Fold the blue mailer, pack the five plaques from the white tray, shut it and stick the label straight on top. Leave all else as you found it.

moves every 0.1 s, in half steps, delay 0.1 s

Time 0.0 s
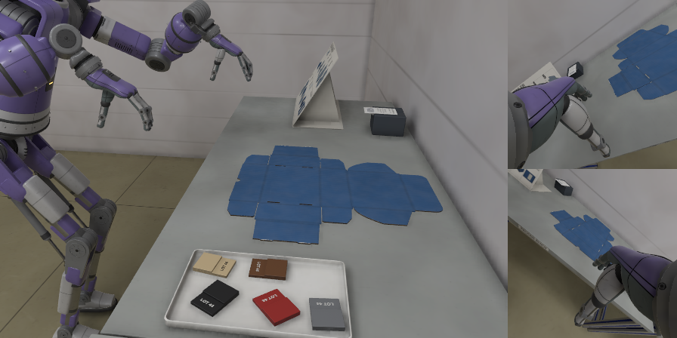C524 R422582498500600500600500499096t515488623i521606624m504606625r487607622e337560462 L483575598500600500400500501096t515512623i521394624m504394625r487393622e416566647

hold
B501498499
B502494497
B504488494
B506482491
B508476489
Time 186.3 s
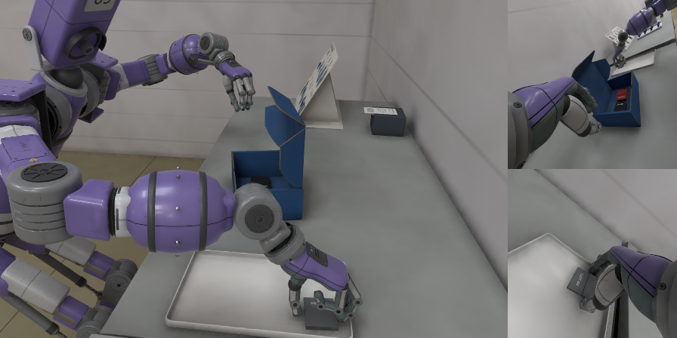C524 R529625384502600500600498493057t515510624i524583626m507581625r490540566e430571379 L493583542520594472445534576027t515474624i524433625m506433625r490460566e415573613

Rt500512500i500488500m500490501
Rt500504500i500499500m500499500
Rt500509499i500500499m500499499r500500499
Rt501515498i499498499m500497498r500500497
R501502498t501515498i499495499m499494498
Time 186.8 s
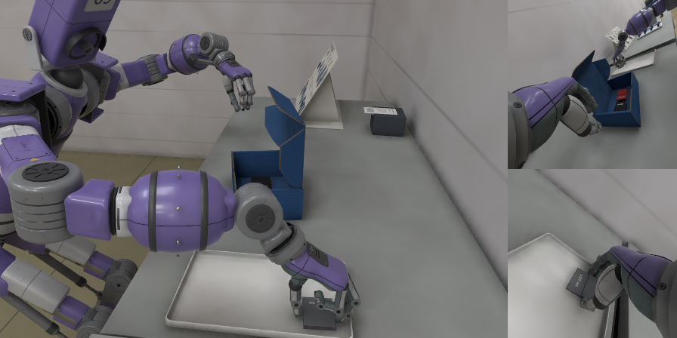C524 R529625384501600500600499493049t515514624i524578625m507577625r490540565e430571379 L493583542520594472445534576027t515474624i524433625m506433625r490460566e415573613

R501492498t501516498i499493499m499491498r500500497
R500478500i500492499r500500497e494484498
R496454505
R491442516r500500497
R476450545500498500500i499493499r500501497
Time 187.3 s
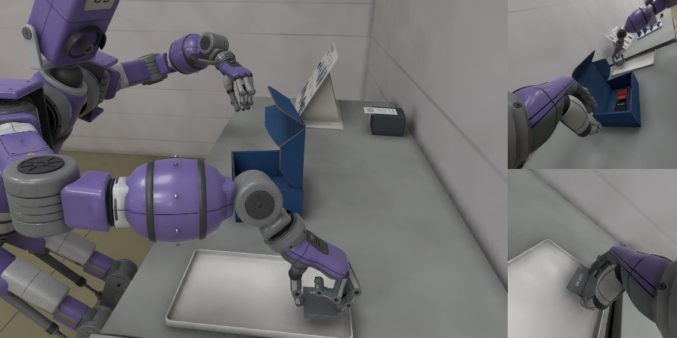C524 R528617386501600500600499493047t515515624i524577625m506577625r490540560e429568379 L493583542520594472445534576027t515474624i524433625m506433625r490460566e415572614

R461462574500496500500
R450474587500496500500
R448478595502496501500t500515498r500501498
R447480599501496502500e491484495
R447482597499496502500
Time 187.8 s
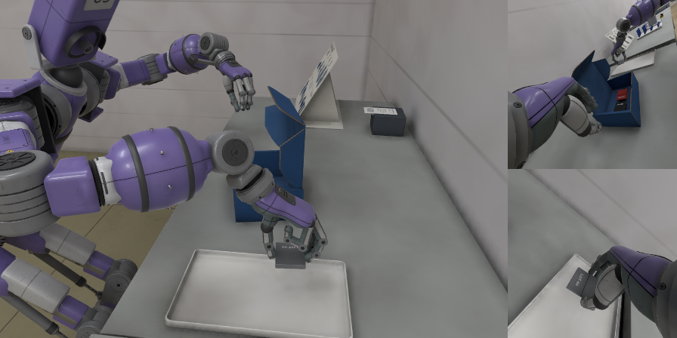C524 R515609409501600500600499496047t515515624i523577625m506577625r490542557e423564375 L493584542520594472445534576027t515474624i524433625m506433625r490460566e415572614

R447480599500494500500r499501499
R446480601502494501500
R447480599501496502500
R447480599501496502500e526484516
R452482600502494501500e536478526
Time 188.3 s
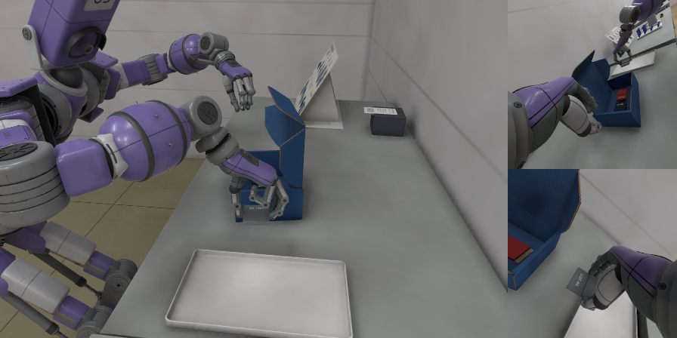C524 R500604436502600500600498501047t515515624i523577625m506577625r489543556e427562377 L493583542520594472445534576027t515474624i524433625m506433625r490460566e415572614

R459486600499494502500
R472492604499496502500
R485496610500496500500
R506500604500496500500e569484569
R525502596501494502500
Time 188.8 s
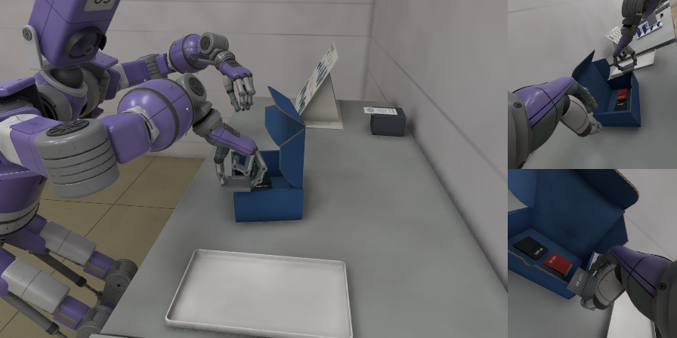C524 R494602465502600500600498505047t515515624i523577625m506577625r489543556e443557392 L493583542520594472445534576027t515474624i524433625m506433625r490460566e415572614

R547504579
R560506564
R546502539501498498500
R522500515
R508500502
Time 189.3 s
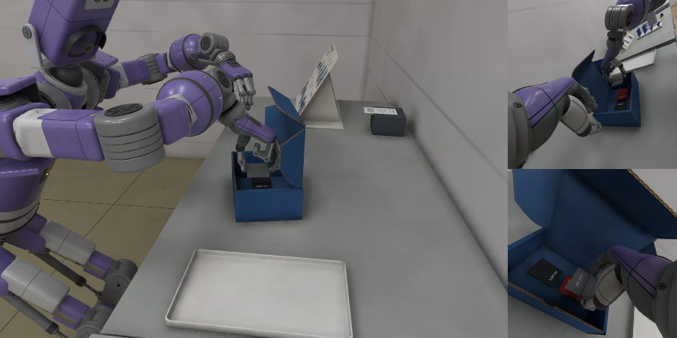C524 R505602479501600500600499507047t515515624i523577625m506577625r489543556e453557406 L493584542520594472445534576027t515474624i524433625m506433625r490460566e414572614

hold
hold
hold
R511532499
R521566500e507532504
R520572502e508532509
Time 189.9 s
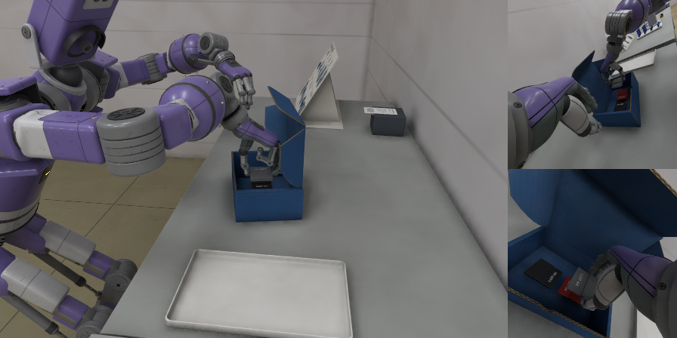C524 R508612479501600500600499507047t515515624i523577625m506577625r489543556e454561407 L493584542520594472445534576027t515474624i524433625m506433625r490460566e415572614

R512558502e505528506
R504540501e501520498
R501530498e499516496
R500518500501500498500e499508498
R500510500t499511499i500495500m500494499
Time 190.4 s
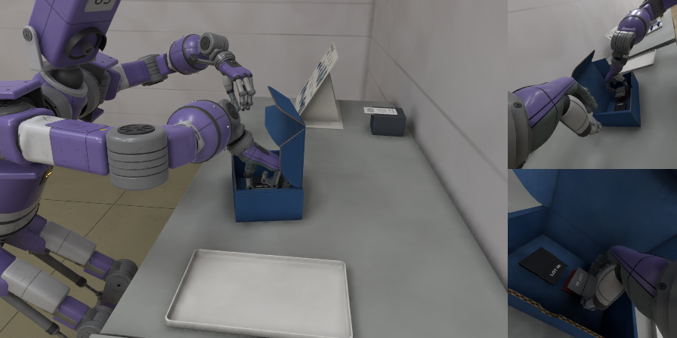C524 R509621479502600500600498507047t515515624i523577625m506577625r489543556e455566407 L493583542520594472445534576027t515474624i524433625m506433625r490460566e415572614

R500506500t500504500i500498500m500498500
Rt500499500i500501500m500501500
Rt501499500m500501500
Rt500499500i500502500m500502500
Rt500498500i500503500m500502500
Rt500496500i500505500m500505500r500499502
Rr500499505
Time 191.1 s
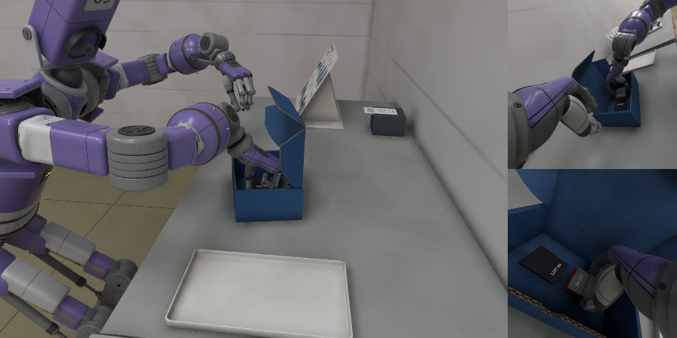C524 R509621479502600500600498507057t515510624i524582625m506581625r489542557e455567407 L493583542520594472445534576027t515474624i524433625m506433625r490460566e415572614

Rt500498500r501497506
Rm500502500r501498506
R500496500r501499505
R500482500r500500504
R498462499t501501500
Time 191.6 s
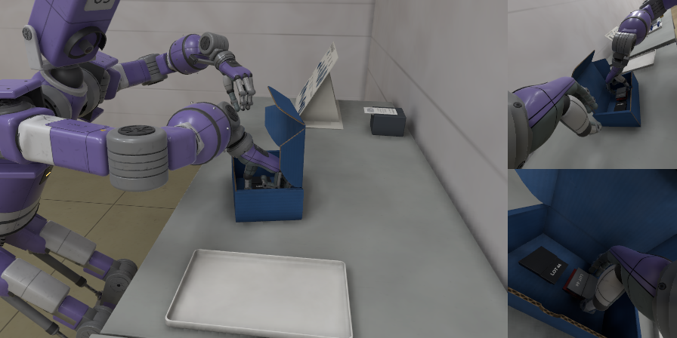C524 R509619479502600500600498507060t514509624i524583625m506584625r490540565e455566407 L493583542520594472445534576027t515474624i524433625m506433625r490460566e415572614

R487436496500498500500
R474416488501494498500
R458424466502482492500t500501500m500499500e461462444
R448438444504470487500
R450452426505464483500
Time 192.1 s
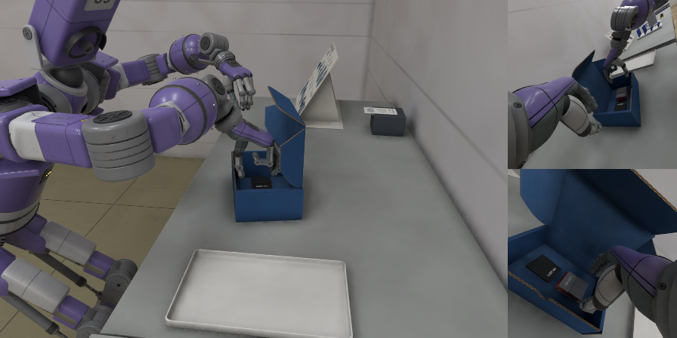C524 R500599470510599503597490523059t515510624i523583625m506583625r490540566e446558395 L493583542520594472445534576027t515474624i524433625m506433625r490460566e415572614

R462462413506464481500
R484468403508466480500
R505472397508468480500
R520474401510470482500
R531474411512474483500 L508500502500498500500t500503500i500497500m500497500
